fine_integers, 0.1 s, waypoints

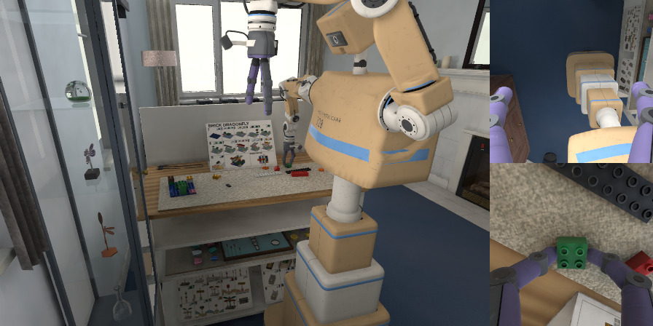R -60 -689 30, 0 0 -100, 86 51 0, 28, tips 0 -22 146, 0 23 147. L 397 182 545, 4 0 -100, 0 -100 0, 126, tips 0 75 146, 0 -74 147. Base. Camera 578 795 641, -22 -91 -35, -97 24 -1
-5983,-68889,3016,15492,27328,-17,2818,0,-2214,14632,0,2265,14680,39726,18230,54475,-31403,0,-687,12610,0,7454,14602,0,-7407,14654,0,0,0

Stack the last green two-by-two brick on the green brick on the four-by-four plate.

-5995,-68915,3033,15618,27230,59,1026,0,303,13504,0,-1320,12941,39676,18253,54487,-31409,2,-688,12610,0,7454,14602,0,-7407,14654,-57,-1,0
